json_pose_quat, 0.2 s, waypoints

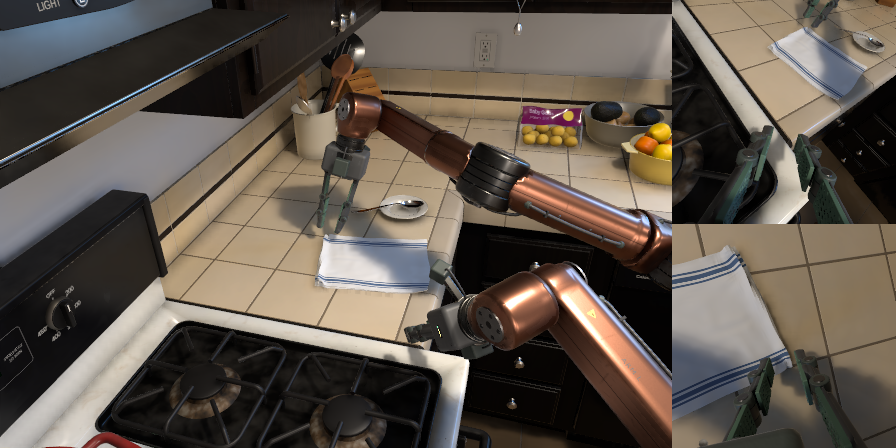R 567 -786 54, 31 0 -95, 71 -67 23, 32. L 608 -341 84, -4 -72 -69, -100 5 0, 32. Camera 1023 226 719, -36 -78 -52, -89 45 -5
{"right": {"position": [0.567, -0.786, 0.054], "rotation": [0.063, 0.901, 0.404, 0.143], "gripper": 0.032}, "left": {"position": [0.608, -0.341, 0.084], "rotation": [0.284, 0.635, -0.667, 0.268], "gripper": 0.032}}

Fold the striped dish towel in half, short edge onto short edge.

{"right": {"position": [0.535, -0.765, 0.089], "rotation": [0.051, 0.906, 0.400, 0.130]}}
